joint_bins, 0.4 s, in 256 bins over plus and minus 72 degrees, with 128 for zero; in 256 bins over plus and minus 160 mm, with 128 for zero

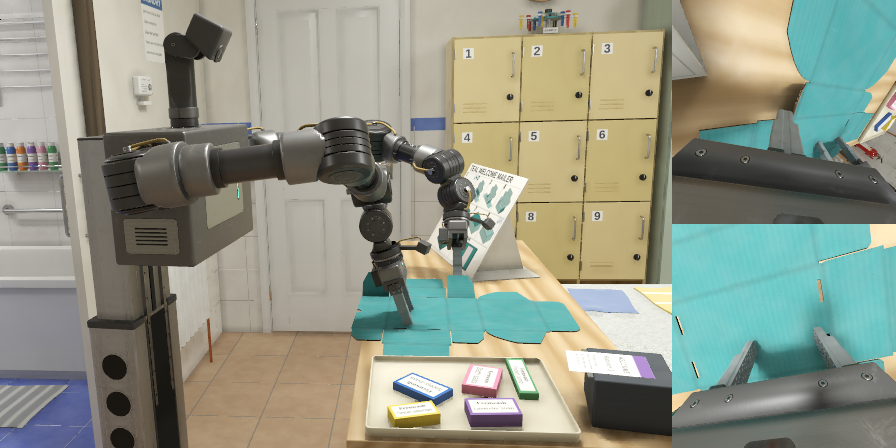R joints 99 -3 -114 94 -66 -11 4, 534 6 17, 31 2 -95, 5 -100 0, 79. L joints 96 32 -113 71 -50 30 -38, 640 218 48, 3 -48 -88, 5 -88 48, 0. Torso joints 754. Base. Camera 644 -1244 472, -20 96 -20, 98 20 -3

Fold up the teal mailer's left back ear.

128 128 128 128 128 128 128 184 123 122 135 128 133 125 134 0 128 128 128 128
